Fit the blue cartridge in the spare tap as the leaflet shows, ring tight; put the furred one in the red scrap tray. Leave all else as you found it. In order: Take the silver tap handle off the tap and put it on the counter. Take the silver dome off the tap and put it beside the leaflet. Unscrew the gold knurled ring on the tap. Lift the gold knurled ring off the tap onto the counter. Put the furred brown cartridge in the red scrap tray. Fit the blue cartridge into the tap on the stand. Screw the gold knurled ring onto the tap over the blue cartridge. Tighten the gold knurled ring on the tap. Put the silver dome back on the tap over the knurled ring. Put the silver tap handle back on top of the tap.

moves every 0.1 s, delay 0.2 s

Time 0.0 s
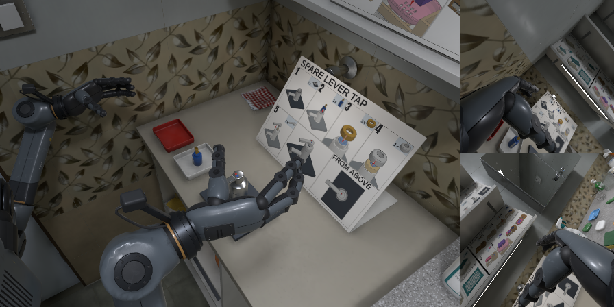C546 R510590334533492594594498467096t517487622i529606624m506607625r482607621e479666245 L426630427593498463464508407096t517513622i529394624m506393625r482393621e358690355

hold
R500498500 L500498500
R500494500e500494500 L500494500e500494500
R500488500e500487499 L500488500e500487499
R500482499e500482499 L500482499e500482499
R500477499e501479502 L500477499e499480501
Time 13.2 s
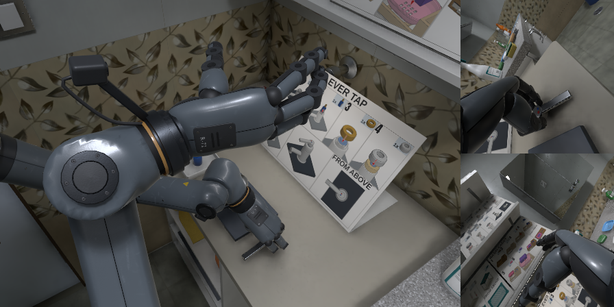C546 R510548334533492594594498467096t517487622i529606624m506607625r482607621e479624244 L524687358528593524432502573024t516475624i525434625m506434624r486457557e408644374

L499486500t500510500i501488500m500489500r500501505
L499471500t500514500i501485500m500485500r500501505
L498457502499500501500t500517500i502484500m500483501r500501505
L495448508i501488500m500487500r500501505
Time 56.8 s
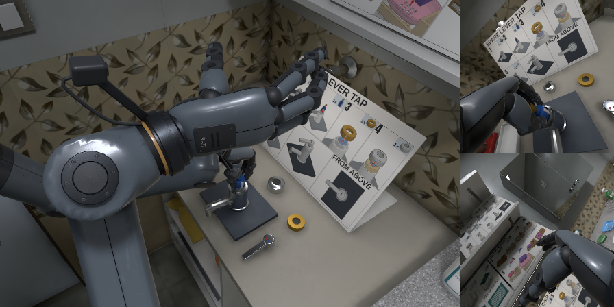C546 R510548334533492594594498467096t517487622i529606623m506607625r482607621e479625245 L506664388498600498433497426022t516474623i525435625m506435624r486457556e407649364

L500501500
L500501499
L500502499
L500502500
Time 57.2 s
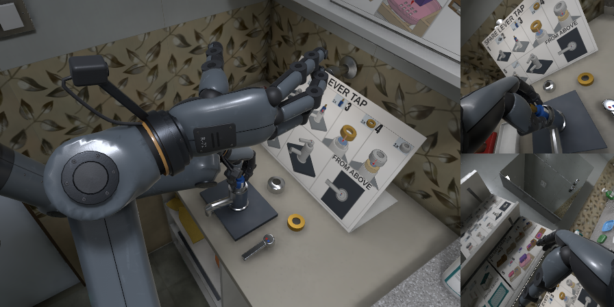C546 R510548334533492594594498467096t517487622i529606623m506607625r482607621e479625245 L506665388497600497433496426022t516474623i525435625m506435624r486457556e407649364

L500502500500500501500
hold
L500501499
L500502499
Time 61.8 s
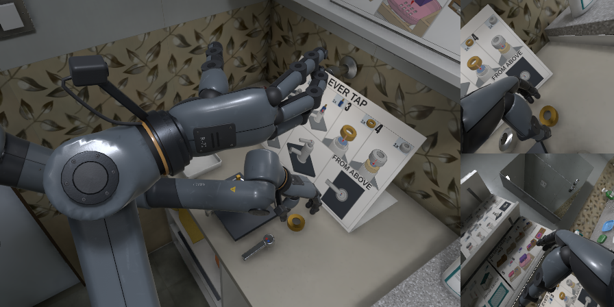C546 R510548334533492594594498467096t517487622i529606623m506607625r482607621e479625245 L543683374501600499407501463060t517492624i527416625m506415624r487460566e430639362

L500516498t500496500i500505500m500505500
L499510499t500496500i500505500m500505500
L499503500500501500500t500496500i500505500m500505500
Lt500496500i500505500m500505500
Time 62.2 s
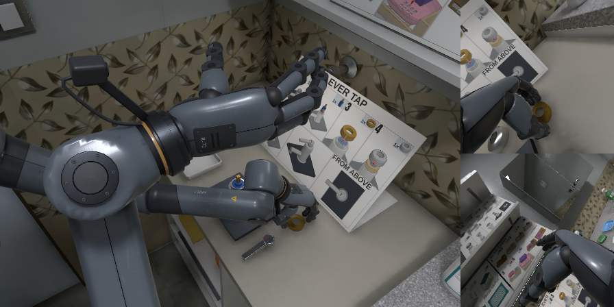C546 R510548334533492594594498467096t517487622i529606623m506607625r482607621e479625245 L543689373501600499407500463048t517487624i526422625m506422625r487460566e430640361

Lt500496500i500501500m500505500
Lt500496500i500499500m500505500
Lt500499500i500501500m500501500
Lt500493499i500504500m500502499r500500499
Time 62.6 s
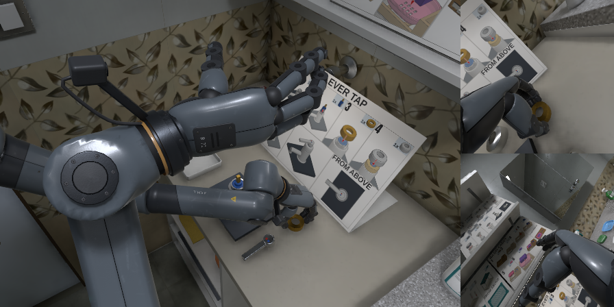C546 R510548334533492594594498467096t517487622i529606623m506607625r482607621e479625245 L543689373501600499407500464041t517484624i526425625m506427625r487460566e430640361

Lt500487498i499507499m500505498r500500497
Lt501486498i499507499m500506498
Lt501485497i499508498m500508498r500500497
Lt501488498i499507499m500507499r500500497
Lt501489498r500500497
L500498500r500500497
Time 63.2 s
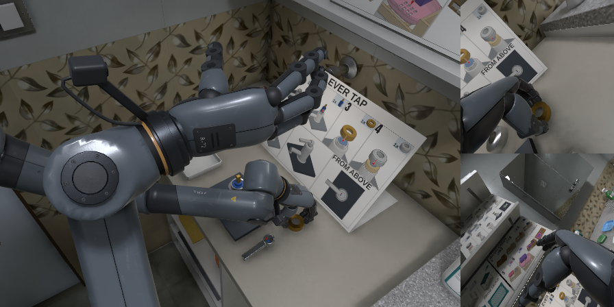C546 R510548334533492594594498467096t517487622i529606623m506607625r482607621e479625245 L543689373501600499407500464038t517482624i526427625m506428624r487459563e430640361

L500487500m500506498r500500497
L499473500
L495457502500500499500r500499498e496499511
L488446505500500498500t501487498e492500514
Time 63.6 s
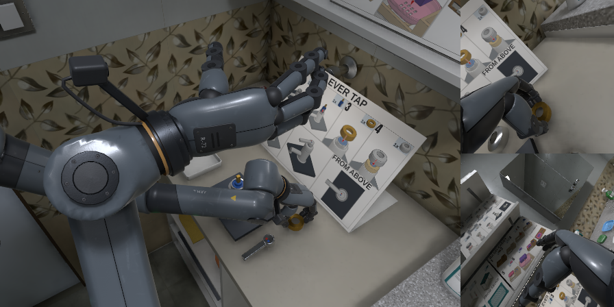C546 R510548334533492594594498467096t517487622i529606623m506607625r482607621e479625245 L543686373501600499407500464038t517483623i526427625m506428625r487459559e430640362

L477444509501500498500t502485498i499507499m500507498r500499499e485502514
L467449513501500498500t502484498i499508499r500499499
L458459517t502483497m500508497r500499499
L451469519500500501500i499509498
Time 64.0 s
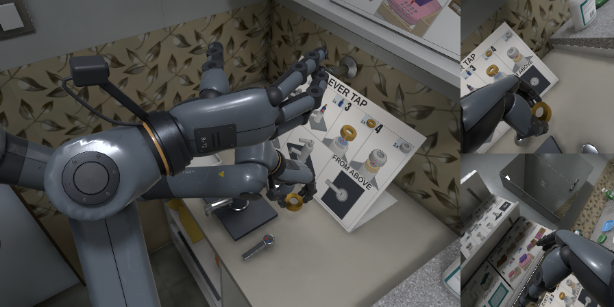C546 R510548334533492594594498467096t517487622i529606623m506607625r482607621e478625245 L536663376504600501407504464038t517482624i526427625m506428625r487458557e423641368

L447482521499500503500m500508498
L447494521499500504500
L460506516
L476514510499500503500
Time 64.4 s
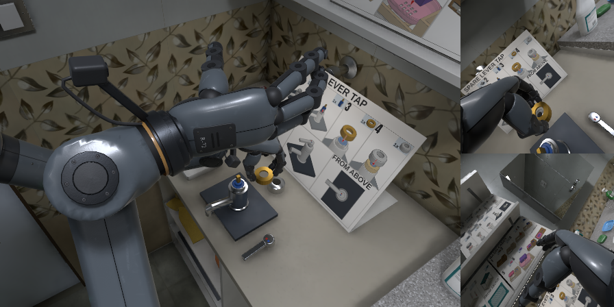C546 R510548334533492594594498467096t517487622i529606623m506607625r482607621e478625245 L514652385504600500407503464037t517482624i526427625m506428624r486457556e408645373

L489511505
hold
hold
hold
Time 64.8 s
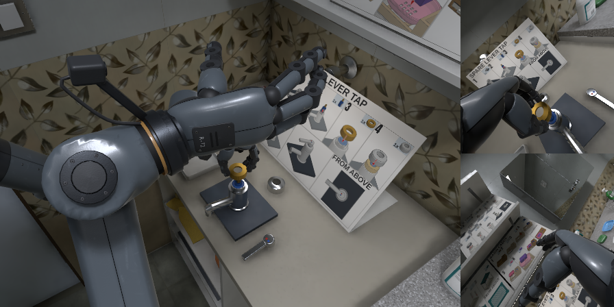C546 R510548334533492594594498467096t517487622i529606623m506607625r482607621e478625245 L505655389501600499407500464037t517482624i526427625m506429625r486457556e402646373

hold
L500506499
L501513498
L501517499
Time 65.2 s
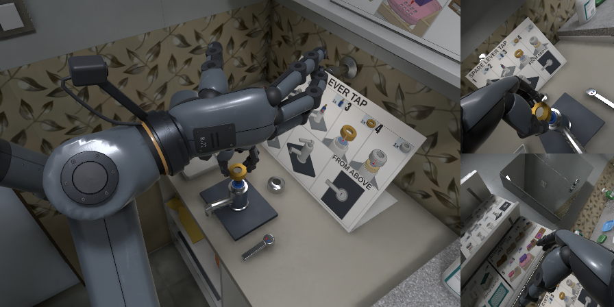C546 R510548334533492594594498467096t517487622i529606623m506607625r482607621e478625245 L505656389500600499407500464037t517482624i526427625m506429625r486457556e402646373

L500518500
L500515500
L500511500
L500508500
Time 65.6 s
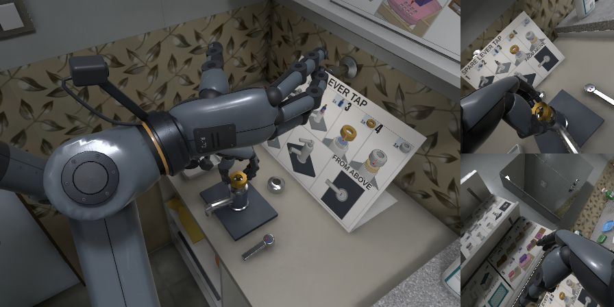C546 R510548334533492594594498467096t517487622i529606623m506607625r482607621e478625245 L505664388500600499407500464037t517482624i526427625m506429625r486457556e399648371

L500506499
hold
hold
hold
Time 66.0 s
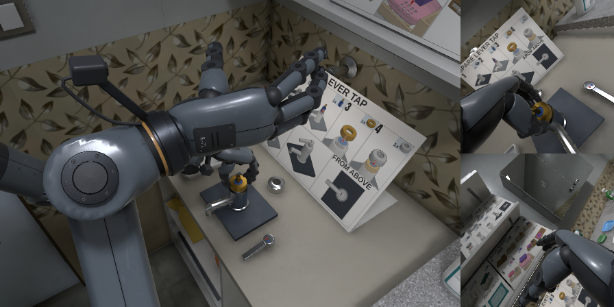C546 R510548334533492594594498467096t517487622i529606623m506607625r482607621e478625245 L505666388500600499407500464037t517482624i526427625m506428625r486457556e398648371

L500501500t500488498i500506499m500506498
L501501500500499500500t500496500i500502500m500502500
L501502500t500501500i500499500m500499500
L503503503m500498500
L508505514t500501500i500498500m500498500
L514505526t500501500i500497500m500497500
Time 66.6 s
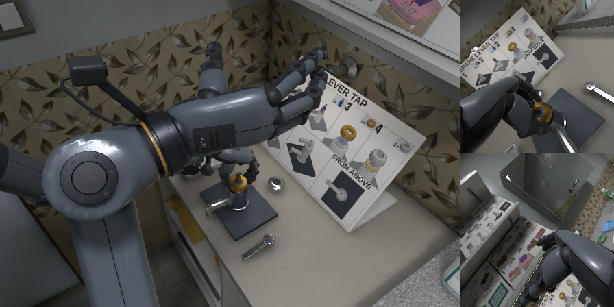C546 R510548334533492594594498467096t517487622i529606623m506607625r482607621e478625245 L506667388501600499407500463041t517484624i526426625m506428625r486457556e399648371

L524503524t500499500i501494500m500493500r500501502
L533502514t501499500i501489500m500488500r500501505
L533500493t504498500r500501505
L525500473t506497501i500495500m500495500r500501506
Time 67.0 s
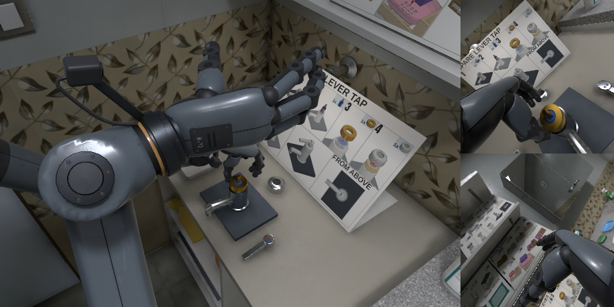C546 R509548334533492594594497467096t517487622i529606623m506607625r482607621e479625245 L512668397500600499407499463057t512495623i526421625m506422625r487458558e407644374

L505500464500500499500t510500501r500501505
R499499495 L485500468t510506501r500501504
L472501487t505510500
R496499502 L470500506t501508500r500500501
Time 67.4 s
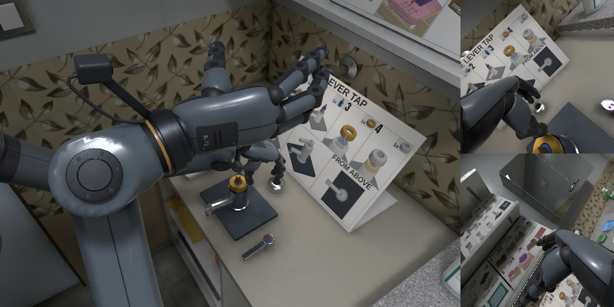C546 R511548334533492594594498467096t517487622i529606623m506607625r482607621e478625244 L520668387500600499407500464054t518486624i527414625m506415625r487460565e410646370

R498500505 L478501521t497503500
L490501528
L507500528t494497500
L522500521t495493500
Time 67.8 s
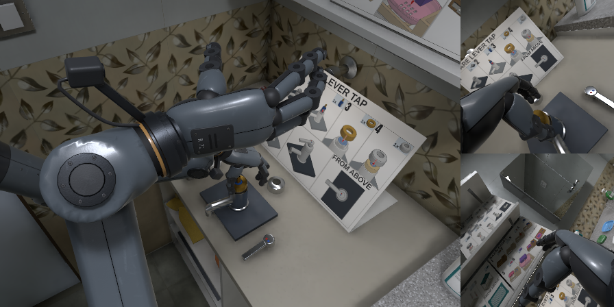C546 R510548334533492594594498467096t517487622i529606623m506607625r482607621e478625245 L509668390501600499407500463068t522499624i527414625m506415625r487460566e401647371

R502500499 L531499504t497489500
L531499486t501488500
L518499470t506490501
R501500496 L500499463t508496501
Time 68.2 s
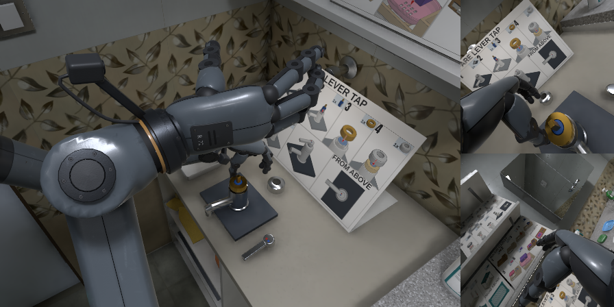C546 R510548335533492594594497467096t517487622i529606623m506607625r482607621e479625245 L517669397500600499407500463063t508495622i527414625m506415625r487460566e411644373

L481501473t508505501
L470501492t505510501
R497499503 L472501512t502511500
R498500505 L480501525t499511500
